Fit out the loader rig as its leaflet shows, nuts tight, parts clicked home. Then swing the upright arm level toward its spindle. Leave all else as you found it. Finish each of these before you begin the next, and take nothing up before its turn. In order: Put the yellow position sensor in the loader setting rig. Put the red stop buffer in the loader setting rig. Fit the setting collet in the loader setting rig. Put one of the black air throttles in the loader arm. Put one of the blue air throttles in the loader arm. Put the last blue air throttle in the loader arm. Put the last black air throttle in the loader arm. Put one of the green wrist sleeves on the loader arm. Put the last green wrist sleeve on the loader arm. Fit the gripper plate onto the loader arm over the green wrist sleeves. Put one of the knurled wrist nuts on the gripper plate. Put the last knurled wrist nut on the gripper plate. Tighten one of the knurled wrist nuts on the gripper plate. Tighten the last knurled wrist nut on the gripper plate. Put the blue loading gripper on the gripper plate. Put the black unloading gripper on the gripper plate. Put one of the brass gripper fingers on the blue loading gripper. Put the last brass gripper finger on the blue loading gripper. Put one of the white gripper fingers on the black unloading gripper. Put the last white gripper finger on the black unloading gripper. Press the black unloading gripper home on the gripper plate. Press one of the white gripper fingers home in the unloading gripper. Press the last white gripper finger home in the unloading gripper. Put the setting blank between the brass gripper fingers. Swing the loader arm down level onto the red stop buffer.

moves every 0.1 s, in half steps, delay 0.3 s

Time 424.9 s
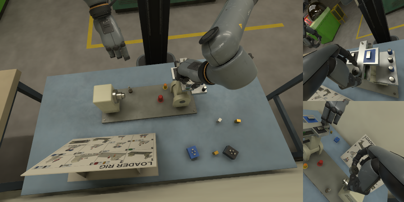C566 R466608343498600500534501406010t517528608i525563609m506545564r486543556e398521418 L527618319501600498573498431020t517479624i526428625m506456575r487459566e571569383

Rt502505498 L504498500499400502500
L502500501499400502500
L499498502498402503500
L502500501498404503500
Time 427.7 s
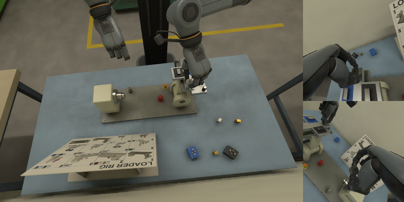C566 R467607343498600500534501406009t518528608i525563609m506545564r486543556e398520418 L530617319501600500449500586010t516473624i525438625m506456575r487459566e593575393

L500500500500512500500m500500497r500500497
L501500498500530500500i500504499m500500497r500500497
L501502498502552501500t500494498i499505498m500500497
L503502499502572501500t500492498i499506498m500500497r500500497e550486533
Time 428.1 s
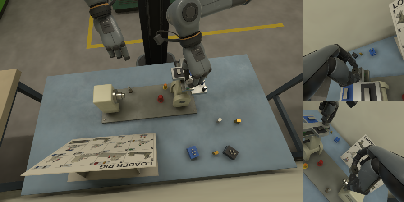C566 R466607343498600500534501406009t518528608i525563609m506545564r486543556e398520418 L530617320501600500451500587005t517469624i525440625m506456572r487459563e593575393

L504500498500584500500t500491498i499507498m500500497r500500497
L505500499500588500500t501491498i499507498m500500497
L504500498500588500500t501489497i499508497m500500497r500499498
L505500496500588500500i499509497m500500497
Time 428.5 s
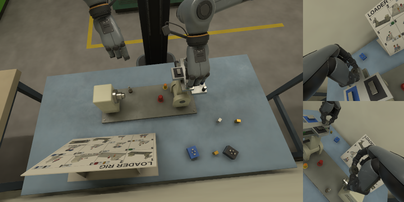C566 R466608343498600500535501406009t518528608i525563609m506545564r486543556e398522419 L529618319502600501499499600003t516469623i525442624m506456568r487459560e602573399

L506500494500588500500t500489497m500499498r500499499e509478508
L505500491499588502500i499508497m500499498r500499499
L506500490501588503500t500489497
L506500490500588500500r500499499
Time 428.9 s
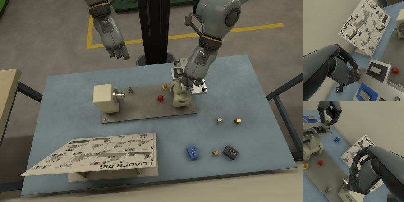C566 R466607344498600500534500406009t518528608i525563609m506545564r486543556e398521419 L528618319503600500561498579001t518467623i524443624m506456564r487458558e606569402

L504500489500588500500
L503500488500588500500i499507498
L500500488499588502500
L496500491500590500500i499509497
